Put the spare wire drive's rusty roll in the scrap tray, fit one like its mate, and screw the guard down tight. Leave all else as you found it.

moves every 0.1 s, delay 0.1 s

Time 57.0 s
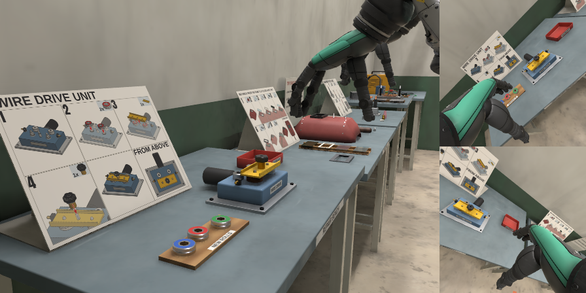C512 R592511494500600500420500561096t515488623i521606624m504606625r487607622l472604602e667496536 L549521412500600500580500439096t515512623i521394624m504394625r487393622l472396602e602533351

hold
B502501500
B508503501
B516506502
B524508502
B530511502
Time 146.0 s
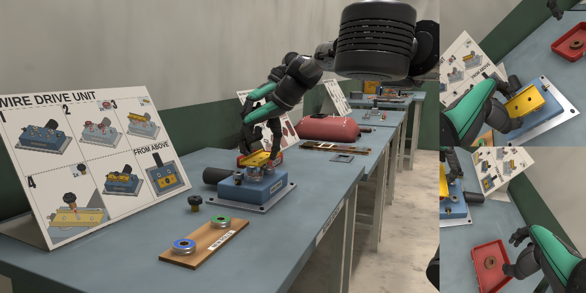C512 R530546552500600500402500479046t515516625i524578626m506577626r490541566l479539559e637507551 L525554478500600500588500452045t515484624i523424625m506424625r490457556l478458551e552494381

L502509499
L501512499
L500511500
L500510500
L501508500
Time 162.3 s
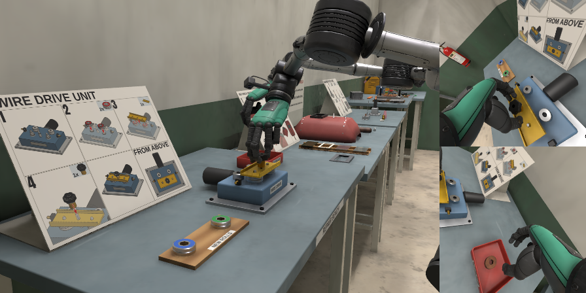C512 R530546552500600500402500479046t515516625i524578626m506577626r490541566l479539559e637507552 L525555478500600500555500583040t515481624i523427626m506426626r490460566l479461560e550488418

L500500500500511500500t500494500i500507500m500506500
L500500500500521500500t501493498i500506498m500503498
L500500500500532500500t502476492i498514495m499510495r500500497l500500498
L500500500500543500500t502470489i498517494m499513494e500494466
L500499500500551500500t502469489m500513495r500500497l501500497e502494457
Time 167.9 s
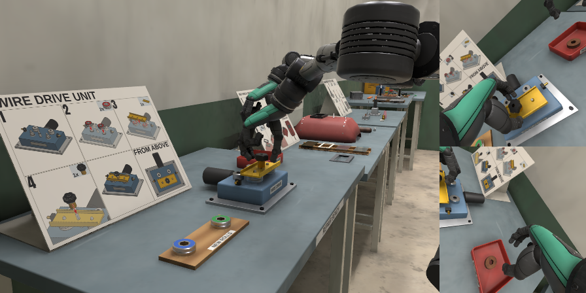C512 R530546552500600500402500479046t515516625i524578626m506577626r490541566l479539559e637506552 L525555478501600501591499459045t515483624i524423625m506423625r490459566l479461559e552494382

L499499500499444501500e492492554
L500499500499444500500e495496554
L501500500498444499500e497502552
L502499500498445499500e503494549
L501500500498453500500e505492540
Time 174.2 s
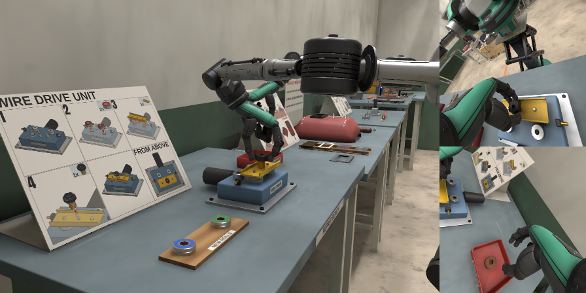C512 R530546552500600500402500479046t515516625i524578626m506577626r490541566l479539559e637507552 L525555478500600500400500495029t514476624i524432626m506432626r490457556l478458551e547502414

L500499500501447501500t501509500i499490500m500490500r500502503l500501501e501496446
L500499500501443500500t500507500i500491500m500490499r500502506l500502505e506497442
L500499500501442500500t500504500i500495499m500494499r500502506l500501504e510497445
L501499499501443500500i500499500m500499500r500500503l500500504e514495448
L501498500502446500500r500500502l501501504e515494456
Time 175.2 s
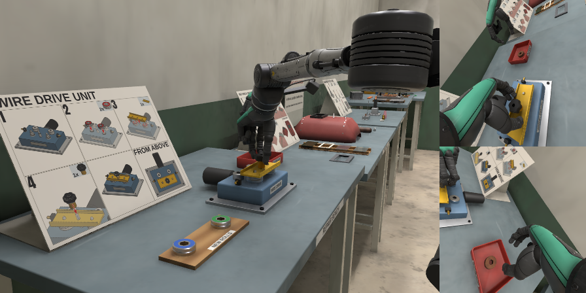C512 R530546552500600500402500479046t515516625i524578626m506577626r490541566l479539559e637507551 L525555478501600500532499405046t515483624i524423626m506423625r490460565l479461559e554498374

L500500500500453501500
L500500501500450501500
L500499501500447501500
L500500501499444501500e486488544
L500499501499443500500e488487553
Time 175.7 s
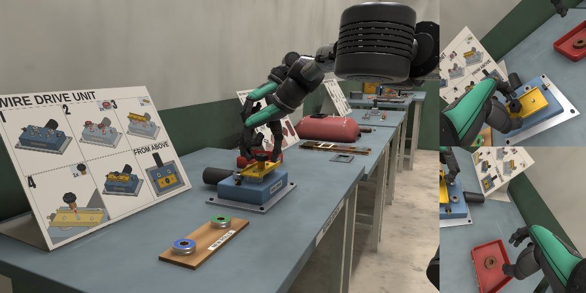C512 R530546552500600500402500479046t515516625i524578626m506577626r490541566l479539559e637507551 L525555478501600501594500465046t515483624i524423626m506423625r490460566l479461559e552495381

L500499501499443500500e491490556
L500499501499443500500e494496555
Re500498499 L501499500498443500500e498499554
L501500500498443500500e503492552
L501498500498446500500e508482547
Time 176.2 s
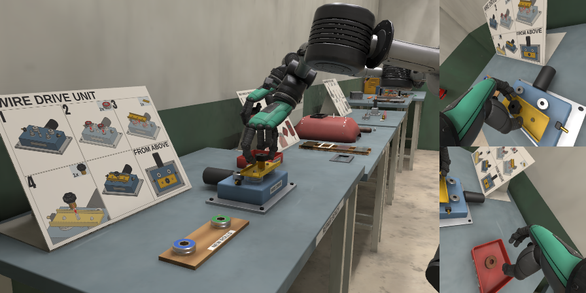C512 R530546552500600500402500480046t515516625i524578626m506577626r490541566l479539559e637508552 L525555478500600501578499562046t515483624i524423626m506423625r490460566l479461559e548492407

L502501499498457499500e508488536
Re500498500 L500497501499471500500e507490522
L500499500500486500500e504495511
hold
hold
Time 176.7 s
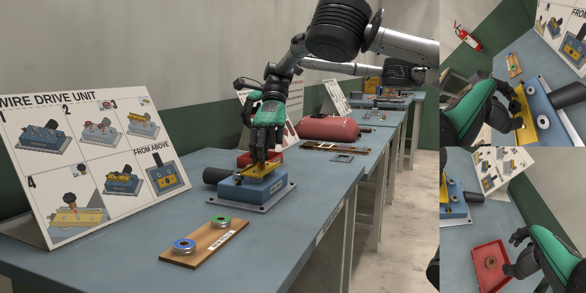C512 R530547552500600500402500479046t515516625i524578626m506577626r490541566l479539559e637507552 L525555478500600500533500594046t515483624i524423626m506423625r490460566l479461559e551486423

hold
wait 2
L501500500
hold
L501500500
hold
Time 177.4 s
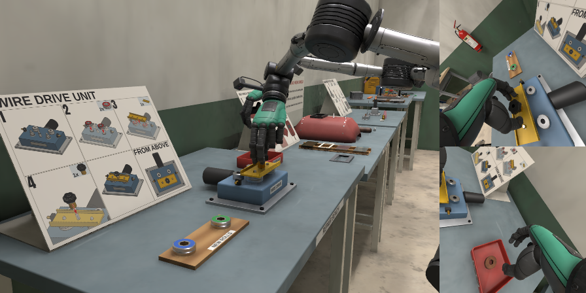C512 R530546552500600500402500479046t515516625i524578626m506577626r490541566l479539559e637507552 L525555478500600500533500594046t515483624i524423626m506423625r490460566l479461559e551485423

hold
L500500500500501500500t500496500i500505500m500504500
L500500500500503500500t500491500i500511500m500509500
L500499500500506500500t500488500i500512500m500512500
L500499500500511500500t500490500i500507500m500505500
L500499500500521500500t500502500i500502499m500505500
L500500499500532500500t501484496i499511497m500508497r500500499l500500499
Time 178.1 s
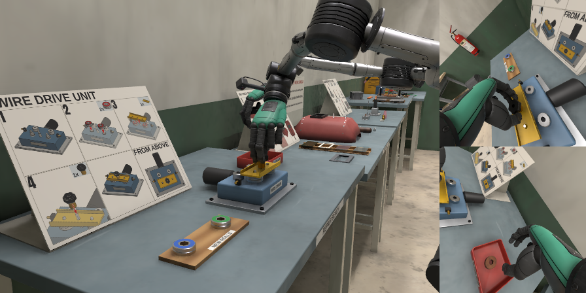C512 R530546552500600500402500479046t515516625i524578626m506577626r490541566l479539559e637507552 L525555478500600500542500591028t515475625i524432626m506433626r490460566l479461559e551485422

L500500499500544500500t503467487i497520493m500516493r500500497l500500497e499490470
L500500500500554500500t504457480i497523491m499519490e500489460
L500499500500559500500t504459481i497521492m499517491r500500497l501500497e501494451
L500499499501560500500i497522492m500518492r500500497l501499498e502503445
L500499500501559500500t503464484i496521493m501517493l501499498e502519440
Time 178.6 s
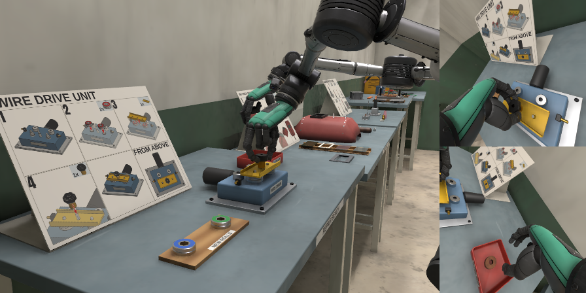C512 R530546552500600500402500479046t515516625i524578626m506577626r490541566l479539559e637507551 L525555478500600500591500541023t516473624i524435625m505435625r490460563l479461557e551481405

L500499499501559500500t502469487i496518494m501514494r500500497l500500498e506524442
L500500499500557500500t502474491i497516495m500513495l500500498e509522450
L501500499500554500500t501479493i498513496m500510496r500499497l500500498e510517462
L501500499501549500500t500482495i498512497m500508497l500499498e508513474
L500500499501544499500t500485496i498510497m501507497
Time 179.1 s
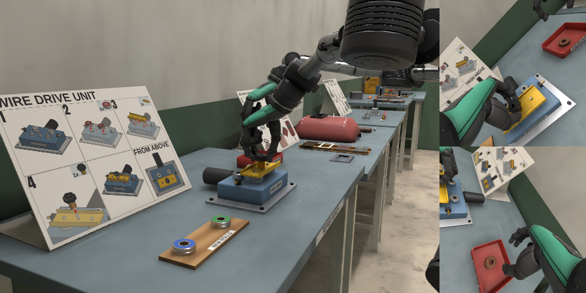C512 R530546552500600500402500479046t515516625i524578626m506577626r490541566l479539559e637508552 L525555478500600499575499434024t516473624i525435626m505435625r490460559l479460553e554490379

L500499499500541499500t500486496r499499499l500499499
Re500500499 L500500500500541499500t501484496i498511497l500499499e496516500
L500500500500542499500t501480494i497513496m500510496r500499499e494518507
L500500499500544499500t502472490i497516495m499513495r500499499e491513516
L500500499500549499500e489509525
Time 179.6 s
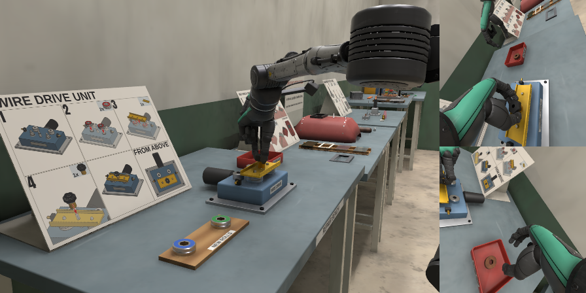C512 R530546552500600500402500479046t515516625i524578626m506577626r490541566l479539559e637507552 L525555478499600499507499400025t515474624i525435626m506434625r490458557l478458551e554497376

L500500499500554499500t502472490i497517495e486507537
L500500500500558499500i497517494e486506547
L500500500499559499500e488505556
L501500500499560499500t502476492i497516495e492503560
L501500500499559499500t501477493m501511496e497502560
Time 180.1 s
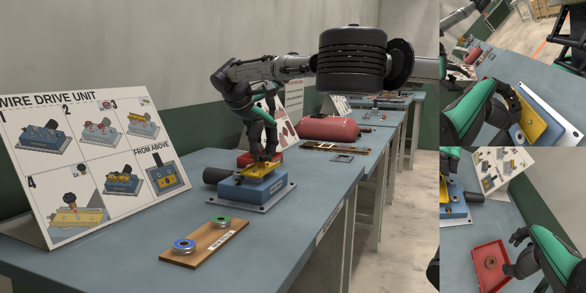C512 R530546552500600500402500479046t515516625i524578626m506577626r490541566l479539559e637507552 L525555478499600500422500438023t516473624i525435626m505435625r490458556l478458551e547501395

L501500500499548499500t501478493i497514495e500502550
L501499500498535500500t501479494i498513496m500510497e503500535
L501499499499519500500t501480494m500509497e502499520
L500499499499507500500
Lt501481495i498512497m500508497
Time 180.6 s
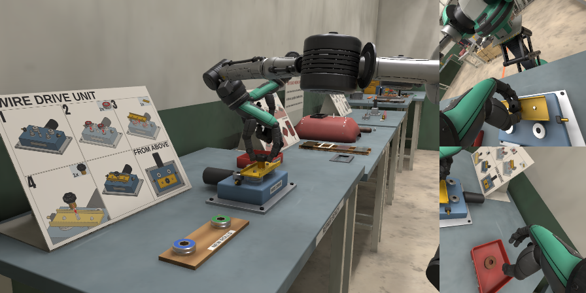C512 R530546552500600500402500479046t515516625i524578626m506577626r490541566l479539559e637507551 L525555478500600501400500507024t515474624i524435626m506435625r490458556l478458551e547501416

hold
Lt501484495i498510497m500507497
L500500500t500494499i499504499m500503499
L501500500500499500500t500501500i500499500m500499500
L500500500500492500500t500501500i500499500
L500500500500484500500t500501500i500498500m500498500
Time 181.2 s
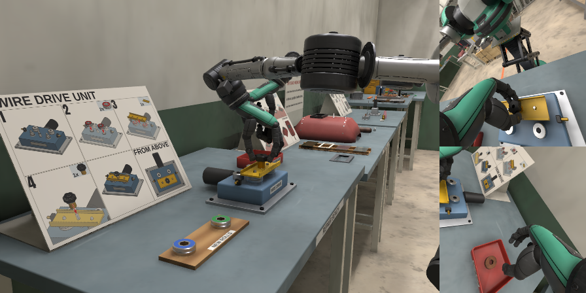C512 R530546552500600500402500479046t515516625i524578626m506577626r490541566l479539559e637507551 L525555478500600500400500506027t515476625i525434626m506434625r490458556l478458551e547501417

L500500499500468500500t500502500i500498500m500498500
L500500499500453500500t500504500i500494500m500495500r500500501l500500501e499498453
L500499499500445500500t500509500i499490500m500491500r500500503l500501504e502496445
L500498499501443500500t500506500i499492499r500501503l500501503e507496443
L501499500501443500500t500503500r500502506l501502505e511496445
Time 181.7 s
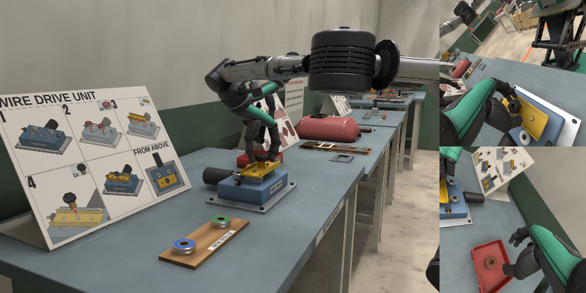C512 R530547552500600500402500479046t515516625i524578626m506577626r490541566l479539559e637507552 L525556478500600499421499438042t515482625i524425626m506426625r490458558l478459553e547501399

L501498500501444500500l500500503e514493451
L501500499501447500500r500500504l500500503e514495460
L500497500501451501500r500500502l500500502e513492470
L501499500501455500500i500501500r500500502e510492480
L501500501501457500500r500500502e506492488
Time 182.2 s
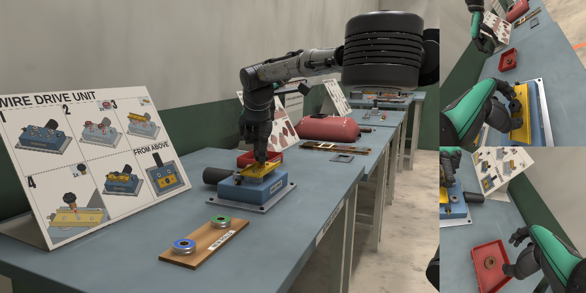C512 R530546552500600500402500479046t515516625i524578626m506577626r490541566l479539559e637507552 L525555478500600499504499400046t515484625i524423625m506423625r490459564l478460558e553498377

L501501500500458501500l500500501e503494495
L501501500500456501500r500500501e498503501
Re500504502 L500499501500453501500l501501501e494505510
L499499501500449501500e490498522
Re500495499 L499497501500446501500
